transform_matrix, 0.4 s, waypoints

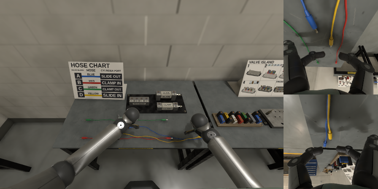R 433 -395 52, 9 -44 -89, 98 21 0, 32, tips 0 -28 129, 23 98 133, 0 21 131, -23 102 129. L 468 144 51, 6 45 -89, -99 13 0, 32, tips 0 29 128, 23 -98 133, 0 -21 130, -23 -101 131. Base. Camera 132 -3 784, 66 -2 -75, -3 -100 0
right matrix: -0.188 0.978 0.093 0.433 0.871 0.210 -0.445 -0.395 -0.454 -0.003 -0.891 0.052; gripper: 0.032; thumb: 0.000 -0.028 0.129; index: 0.023 0.098 0.133; middle: 0.000 0.021 0.131; ring: -0.023 0.102 0.129
left matrix: -0.113 -0.992 0.055 0.468 -0.883 0.125 0.453 0.144 -0.456 0.002 -0.890 0.051; gripper: 0.032; thumb: 0.000 0.029 0.128; index: 0.023 -0.098 0.133; middle: 0.000 -0.021 0.130; ring: -0.023 -0.101 0.131
base: 0.000 0.000 0.000

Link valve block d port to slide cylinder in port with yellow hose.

right gripper: 0.028; thumb: 0.000 -0.025 0.129; index: 0.023 0.102 0.129; ring: -0.023 0.103 0.129
left matrix: -0.111 -0.992 0.056 0.467 -0.885 0.124 0.449 0.144 -0.453 0.000 -0.892 0.052; gripper: 0.019; thumb: 0.000 0.023 0.127; index: 0.023 -0.102 0.130; middle: 0.000 -0.017 0.128; ring: -0.023 -0.102 0.129
base: 0.001 0.000 0.000
